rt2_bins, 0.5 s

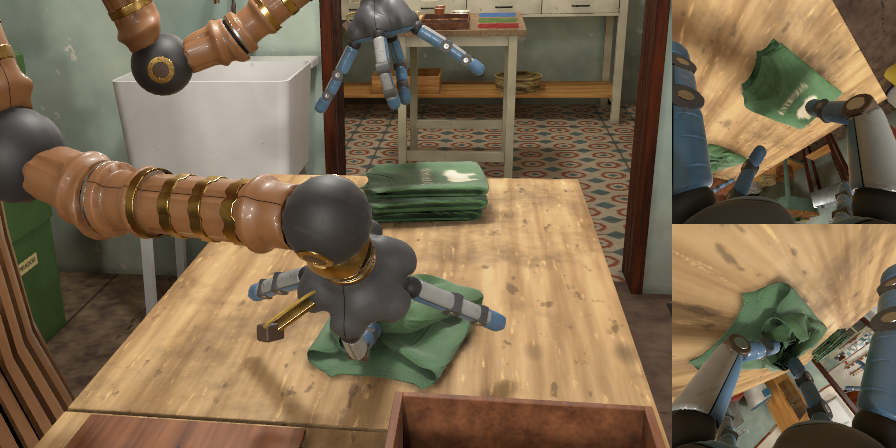R 607 -280 57, 14 73 -67, 18 65 74, 24, tips 0 -22 179, 145 0 158, 0 22 179, -145 0 159. L 656 288 202, 21 -18 -96, 20 97 -14, 89, tips 0 54 179, 144 0 159, 0 -54 179, -146 0 158. Camera 611 -1205 500, -5 94 -34, 100 4 -3

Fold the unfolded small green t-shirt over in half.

0 125 113 132 128 128 128 200 128 122 128 128 128 128 128 133 127 128 128 128 128 128 128 128 128 128 138 128 128 128 128 128 128 128 128 128 128 128 128
